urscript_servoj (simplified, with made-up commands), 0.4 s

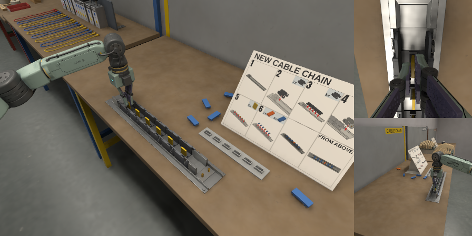R joints -32 99 84 52 -94 -100 69, 889 63 56, 0 -1 -100, 100 0 0, 4. Torso joints 611. Base. Camera 557 -661 643, 47 57 -67, 75 -66 -4
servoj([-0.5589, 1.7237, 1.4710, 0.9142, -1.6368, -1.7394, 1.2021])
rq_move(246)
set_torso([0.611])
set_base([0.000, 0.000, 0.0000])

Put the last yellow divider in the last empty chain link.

servoj([-0.5642, 1.7103, 1.4718, 0.9260, -1.6286, -1.7299, 1.1967])
rq_move(254)
set_base([0.000, 0.000, 0.0002])
